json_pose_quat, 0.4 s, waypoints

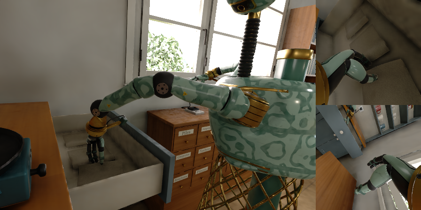R 224 -480 956, 50 -5 -86, 72 58 38, 72, tips 13 -3 104, 18 82 105, 4 82 105. L 514 168 746, -27 16 -95, -81 49 31, 31, tips 13 -17 104, 17 -61 105, 3 -61 105. Camera 217 682 1088, 19 -96 -22, -98 -21 7
{"right": {"position": [0.224, -0.480, 0.956], "rotation": [0.241, 0.447, 0.856, 0.097], "gripper": 0.072, "thumb": [0.013, -0.003, 0.104], "index": [0.018, 0.082, 0.105], "middle": [0.004, 0.082, 0.105]}, "left": {"position": [0.514, 0.168, 0.746], "rotation": [0.079, 0.484, -0.861, -0.136], "gripper": 0.031, "thumb": [0.013, -0.017, 0.104], "index": [0.017, -0.061, 0.105], "middle": [0.003, -0.061, 0.105]}}

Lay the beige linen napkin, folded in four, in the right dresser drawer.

{"right": {"gripper": 0.073}, "left": {"position": [0.505, 0.176, 0.793], "rotation": [0.088, 0.469, -0.864, -0.160], "thumb": [0.012, -0.017, 0.104], "middle": [0.004, -0.060, 0.105]}}
